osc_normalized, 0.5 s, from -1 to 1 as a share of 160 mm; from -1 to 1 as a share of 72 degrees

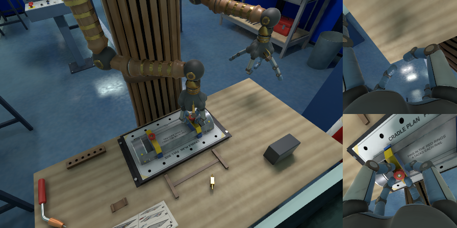R 319 125 107, -2 -1 -100, -87 -49 2, 43, tips 0 -31 179, 31 0 179, 0 31 179, -32 0 179. L 138 540 167, 0 0 -100, 53 -85 0, 31, tips 0 26 162, 146 0 157, 0 -25 163, -145 0 158. Base. Camera 885 -69 813, -65 11 -75, 23 97 -6

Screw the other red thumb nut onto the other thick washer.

[0.002, 0.006, 0.004, 0.000, 0.000, 0.000, 0.85, 0.000, 0.046, -0.024, -0.070, 0.000, -0.029, 0.002, -0.074, -0.027, 0.076, 0.000, -0.029, 0.000, 0.000, 0.000, 0.000, 0.000, 0.000, 0.68, 0.000, 0.000, 0.000, 0.000, 0.000, 0.000, 0.000, 0.000, 0.000, 0.000, 0.000, 0.000, 0.000, 0.000, 0.000]
